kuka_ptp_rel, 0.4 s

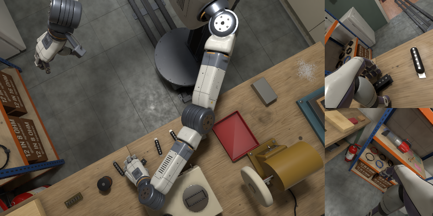R joints 114 2 -87 67 -103 87 -115, 620 76 1153, 0 0 -100, 100 0 0, 96, tips 15 -12 123, 21 106 124, 4 106 125, -13 107 122, -28 104 102. L joints 67 46 -27 31 79 -104 -97, 588 514 878, -1 0 -100, -23 97 0, 58, tips 15 -10 124, 21 -83 125, 4 -83 125, -12 -84 122, -27 -86 109. Torso joints 630. Camera 461 469 1898, -8 -12 -99, -87 49 1

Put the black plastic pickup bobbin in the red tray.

L: PTP_REL {A1 0.34, A2 -0.21, A3 -0.18, A4 -0.85, A5 -0.23, A6 0.14, A7 -0.54}
L: GRIP(33.9)
L: SET_thumb({thumb_x -0.1, thumb_y -13.3, thumb_z 0.0})
L: SET_index({index_x 0.0, index_y 12.7, index_z 0.0})
L: SET_middle({middle_x 0.0, middle_y 12.7, middle_z 0.0})
L: SET_ring({ring_x 0.0, ring_y 12.0, ring_z 0.0})
L: SET_little({little_x -0.1, little_y 12.3, little_z 0.1})
